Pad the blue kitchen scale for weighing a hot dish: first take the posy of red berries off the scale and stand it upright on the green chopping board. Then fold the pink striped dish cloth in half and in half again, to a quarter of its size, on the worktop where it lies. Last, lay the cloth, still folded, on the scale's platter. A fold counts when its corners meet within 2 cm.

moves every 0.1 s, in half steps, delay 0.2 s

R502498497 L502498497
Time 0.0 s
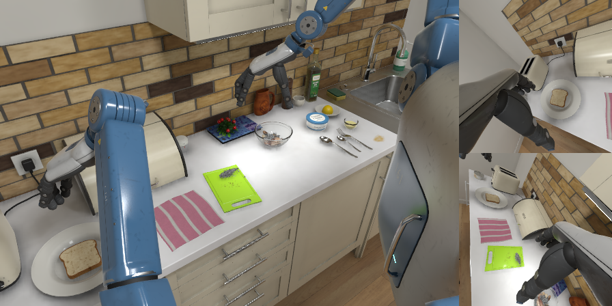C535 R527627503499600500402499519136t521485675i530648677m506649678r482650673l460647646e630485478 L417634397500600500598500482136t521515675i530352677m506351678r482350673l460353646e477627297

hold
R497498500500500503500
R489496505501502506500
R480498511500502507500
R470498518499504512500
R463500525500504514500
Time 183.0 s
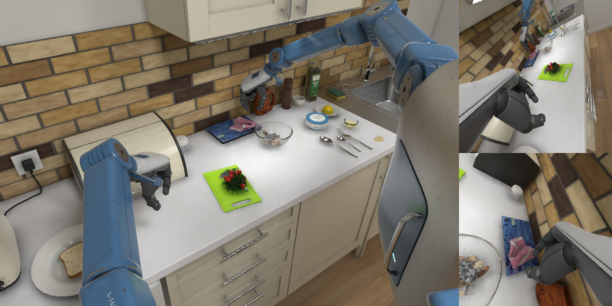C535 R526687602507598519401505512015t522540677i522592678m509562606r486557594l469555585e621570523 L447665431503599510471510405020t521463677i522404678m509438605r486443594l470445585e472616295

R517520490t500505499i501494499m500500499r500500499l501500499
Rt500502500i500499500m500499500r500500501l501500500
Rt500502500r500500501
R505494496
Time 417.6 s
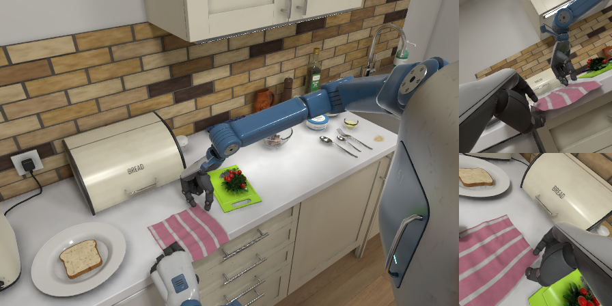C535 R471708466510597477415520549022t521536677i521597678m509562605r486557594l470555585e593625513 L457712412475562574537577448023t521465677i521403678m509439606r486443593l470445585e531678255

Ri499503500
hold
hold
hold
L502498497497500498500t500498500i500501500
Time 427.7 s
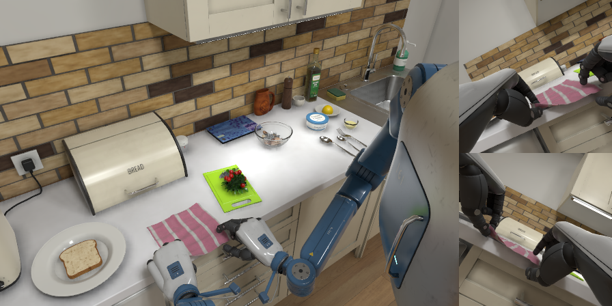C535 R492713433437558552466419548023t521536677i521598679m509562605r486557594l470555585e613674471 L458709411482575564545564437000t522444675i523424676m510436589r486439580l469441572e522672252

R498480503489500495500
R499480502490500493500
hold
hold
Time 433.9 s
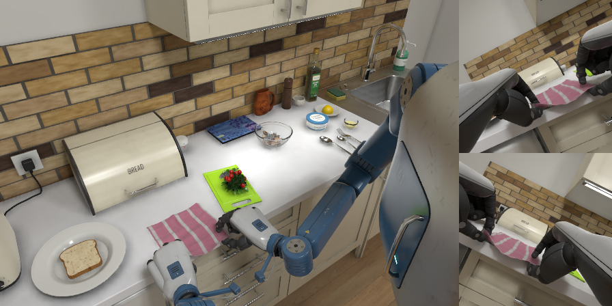C535 R492710434445574539457434562007t522545676i523585677m509562605r486557593l470555584e613670476 L458709411482575564545564437000t522444675i523424676m510436589r486439580l469441572e522671252

Rt500502500i500498500m500500499r500500499l500500499
Rt499495502i499506502m500500502r500500502l500500502
hold
hold
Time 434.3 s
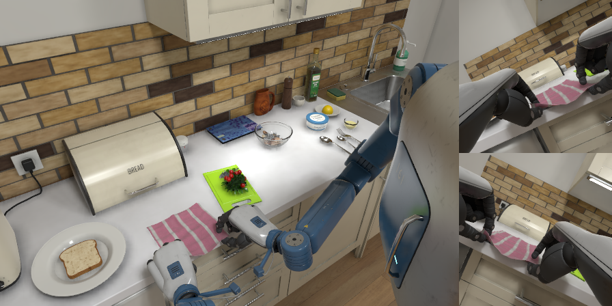C535 R492710434447577536455439565004t522548676i523584677m509562604r486557593l470556584e613669477 L458709411482575564545564437000t522444675i523424676m510436589r486439580l469441572e522672252

Rt500499500
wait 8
R500498500493500495500
R499498502487500491500
R497498505480500486500
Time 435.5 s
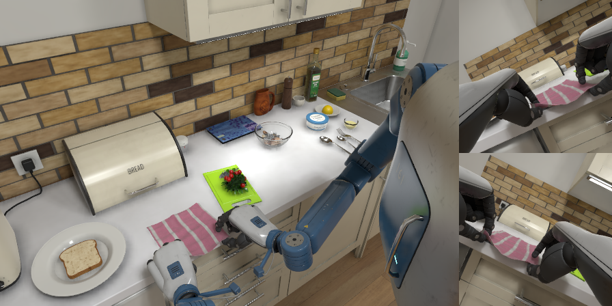C535 R492710434447577536455439565009t521545677i522588678m509562605r486557594l469556585e613669477 L458709411482575564545564437000t522444675i523424676m510436589r486439580l469441572e522672252

R497498505475500483500
R495498507472500480500
R497498505472500480500e488482524
R498498503477500484500
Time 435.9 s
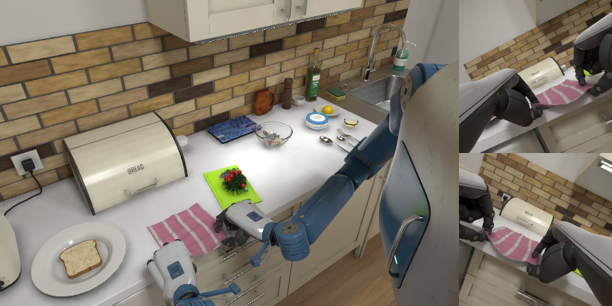C535 R491711435454585526450451572009t521545677i522588678m509562606r486557594l469556585e613667479 L458709411482575564545564437000t522444675i523424676m510436589r486439580l469441572e522672252

R499498502484500489500
hold
R501504498497500498500
R501504498i499500500
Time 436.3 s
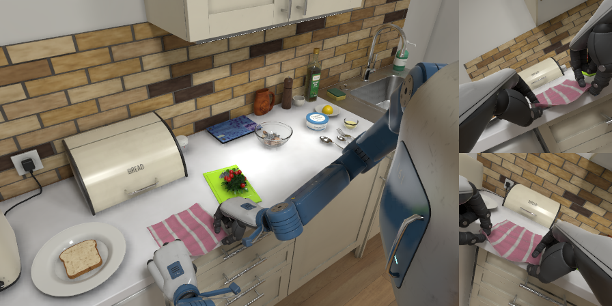C535 R491711435464593512445469578009t521545677i522588678m509562606r486557594l469556585e612664483 L458709411482575564545564437000t522444675i523424676m510436589r486439580l469441572e522671252

hold
hold
hold
Ri500499500
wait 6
Ri499499499
hold
Rt500501500i500498500
R505504496504500501500t500505500i500496500
R506504495508500503500
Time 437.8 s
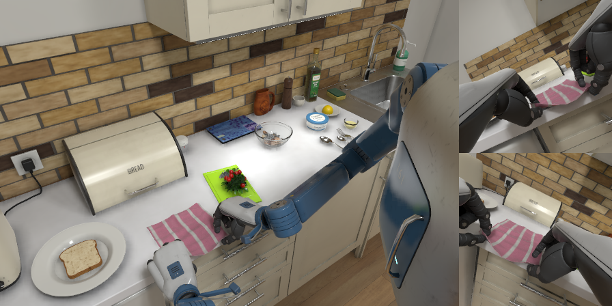C535 R491711435465593510445471578009t521545677i522588678m509562606r486557594l469556585e612664483 L458709411482575564545564437000t522444675i523424676m510436589r486439580l469441572e522671252

R507506490508500506500t501510497i502489497m500500499r500500499l501500499
R507504490510500507500t502523492i504475491m500500495r500500496l501500496
Rt503529488i506468487
R503504495t502518493i504480492m500500495r500500496l501501496
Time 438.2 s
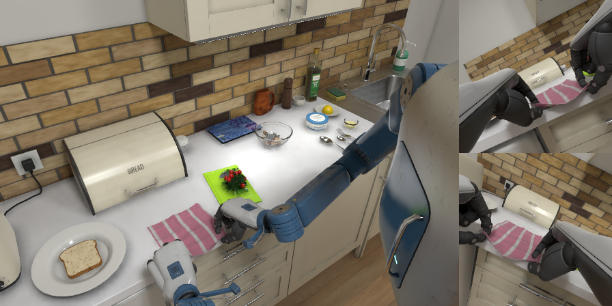C535 R491711434462591515446465577000t522554675i523583677m509562605r486557593l470556584e612665482 L458709411482575564545564437000t522444675i523424676m510436589r486439580l469441572e522671252

Rt501513495i502485494m500500496r500500496l501501496
Rt499508497i499489496m500500496r500500496
Rt499504499i499493498m500500496r500501496l500501497
Rt499499501i499498500m500500496
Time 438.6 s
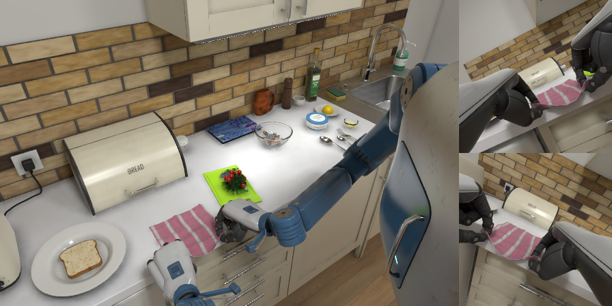C535 R491711434461590516447463576000t523559674i525578676m509562598r486557587l470557579e613666481 L458709411482575564545564437000t522444675i523424676m510436589r486439580l469441572e522671252

Rt499497501i500500501m500500499r499501499
Rt499500501i500499500m500500501r499501501l500499501
Rt500502500i500497500m500500501r500501500l500499500
Rt500504499i500496499m500501498r500502498l500501498
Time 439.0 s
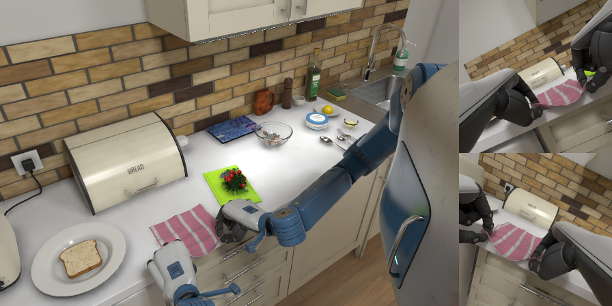C535 R491710434461590516447463576000t522556675i523578677m509562595r486558585l470558576e613666481 L458709411482575564545564437000t522444675i523424676m510436589r486439580l469441572e522671252

Rt500502500i500498500m500501496r500501497l501501497
Rt500501500i500499500m500500497
Rt500500501m500499500l501500500
Ri500501500m500499503r500500502l500499502
Rm500499504r500499503l500499503
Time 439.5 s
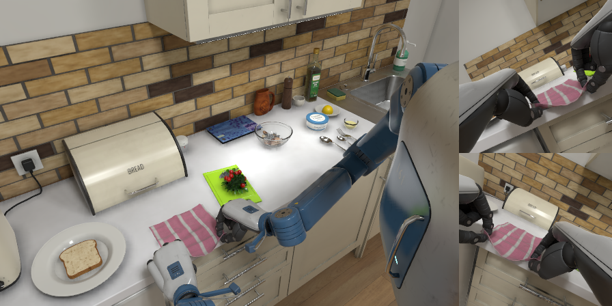C535 R491710434461590516447463576000t522556676i523577677m509563592r486559582l470558574e613666481 L458709411482575564545564437000t522444675i523424676m510436589r486439580l469441572e522671252

Rt500499500m500500504r500499504l501499503
Rm500500504r500499503l501499503
Rm499500504r500499503l501499503
Ri499501501r500500503l500500503
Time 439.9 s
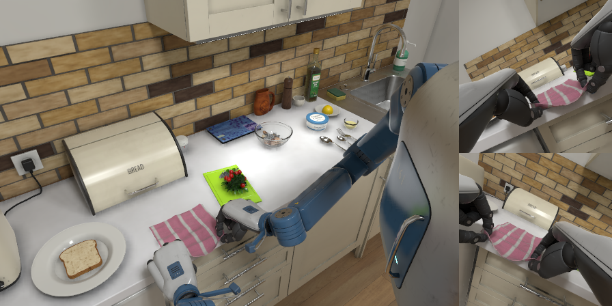C535 R491710434461590516447463576000t522555676i523578677m509562597r486558586l470557578e613666481 L458709411482575564545564437000t522444675i523424676m510436589r486439580l469441572e522671252

Rm500500502
Rm500500502r500500502
Rm500500502l501500501
hold
Rm500500501r500500501
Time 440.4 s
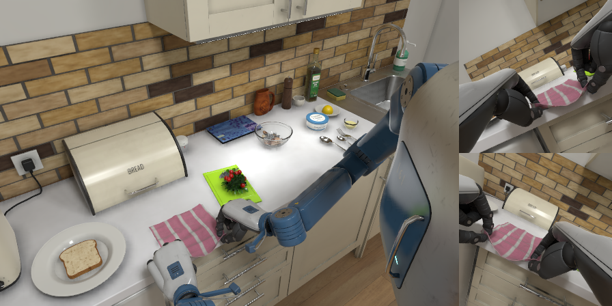C535 R491710434461590516447463576000t521555676i523577677m509562602r486558590l470556582e613666481 L458709411482575564545564437000t522444675i523424676m510436589r486439580l469441572e522671252

Rm500500501l500499501
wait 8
Rr500500501
hold
Rm500500501
hold
Rt500504499i500497499
Rt501512496i502490496m500500496r500500497l501501498
Rt502519493i503483493r500500496l501501496
Ri503482493m500500495r500500496
Rt501513496i502487496m500500496r499500496l501501497
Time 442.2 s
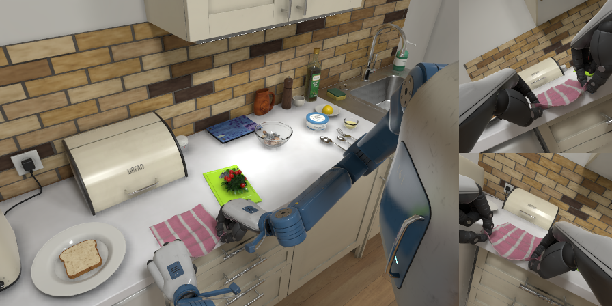C535 R491710434461590517447463576000t522557676i523577677m509562603r486558591l470556582e613666481 L458709411482575564545564437000t522444675i523424676m510436589r486439580l469441572e522671252

R503504500t500508498i501492498m500500496r499501496l500501497
R503500500t500503499i500497499m500500497
R503498500t500505499i500496499m500500499r500501500l500500501
R503496500m500500502r500500502
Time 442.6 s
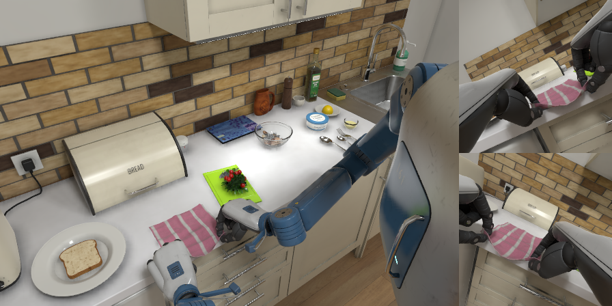C535 R491710434461590516447463576000t522557676i523576677m509562597r486558586l470557577e613666481 L458709411482575564545564437000t522444675i523424676m510436589r486439580l469441572e522671252

Rt501507498i501494498
Rt501505498i501495498
hold
Rt501506499
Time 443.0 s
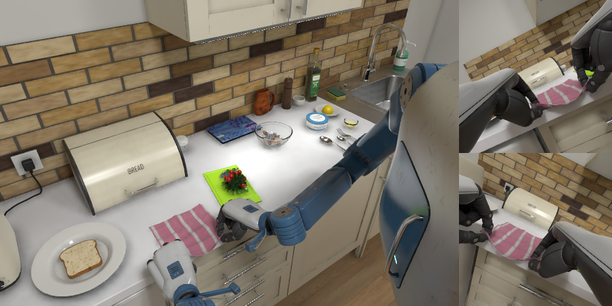C535 R492710434461591516447463576000t522556676i523577678m509562598r486558587l469557578e613666481 L458709411482575564545564437000t522444675i523424676m510436589r486439580l469441572e522671252

Rt500507498i501494498m500500498r500501498l501500499
Rt500508498i501493498m500500496r500501497l501501497
Rt500505499i500495499
Rm500500499l500500499
Ri501495498
Rt500506498i501494498l500500501
Rm500500501r500500501l501500501
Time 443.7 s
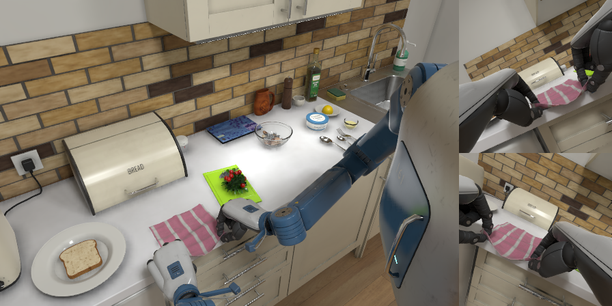C535 R492710434461591517447463576000t521557677i523577678m509563595r486559584l469558576e613666481 L458709411482575564545564437000t522444675i523424676m510436589r486439580l469441572e522671252

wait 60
R501496498
R501486498503500502500 L500492500493500495500
R500474500 L499486502487500491500
R499466502t501507498e488496506 L495476507479500485500
R498464503t501508498i501493498m500500499r499500499l500500499e486494510 L497476508474502482500e410438513
